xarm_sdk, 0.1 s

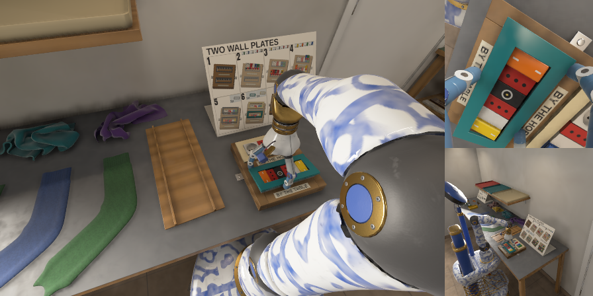R 281 -110 54, -14 0 -99, 99 4 -14, 118, tips 0 -59 147, 61 37 147, -61 37 147. Base. Head -16 50. Camera 14 130 535, 62 -18 -77, -28 -96 0
arm.set_servo_cartesian([280.8, -110.3, 53.6, -171.8, -0.1, 92.1])
arm.set_gripper_position(708)
arm.move_thumb(0.0, -59.5, 147.2)
arm.move_index(60.6, 36.9, 146.7)
arm.move_middle(-60.9, 37.0, 146.5)
base.move(0.0, 0.0, 0.0)
head.move(-16.1, 50.1)

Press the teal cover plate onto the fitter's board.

arm.set_servo_cartesian([278.7, -110.2, 53.4, -171.6, -0.1, 92.1])
arm.set_gripper_position(621)
arm.move_thumb(0.0, -53.8, 147.3)
arm.move_index(59.8, 33.8, 147.2)
arm.move_middle(-60.1, 33.9, 147.1)
base.move(0.1, 0.2, 0.0)
head.move(-16.3, 50.0)
